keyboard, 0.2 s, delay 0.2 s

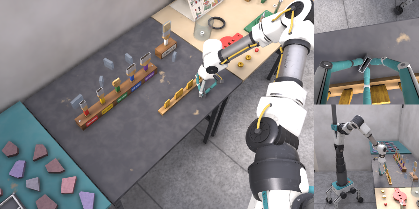R 226 1162 811, 0 100 0, -99 0 -11, 16, tips 0 -16 200, 13 7 200, -10 7 200. Base. Camera 1188, 0 84 54, 100 0 0

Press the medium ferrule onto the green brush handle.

> a9 r24 e2 x16 thumb 0 7 -2 index -6 -4 -3 middle 6 -4 -3
